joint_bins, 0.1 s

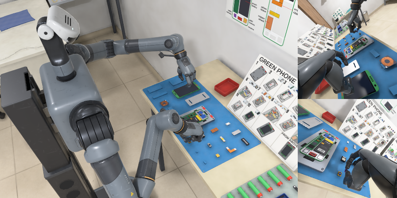R joints -1 39 -37 134 -1 -85 59, 446 -171 36, 0 1 -100, 99 -15 0, 0, tips 17 36 107, 25 56 109, 6 45 65, -13 42 58. L joints 44 48 -38 96 89 -73 -43, 583 124 87, 0 0 -100, -11 99 0, 22, tips 17 -19 108, 26 -73 110, 6 -44 75, -13 -40 67. Torso joints 681. Base. Camera 71 -787 981, 23 69 -69, 91 -41 -11

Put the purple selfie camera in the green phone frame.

138 118 117 121 122 121 133 0 128 128 128 128 128 128 128 128 128 128 128 128 128 128 128 128 128 128 128 60 128 128 128 128 128 128 128 128 128 128 128 128 128 128 128 128
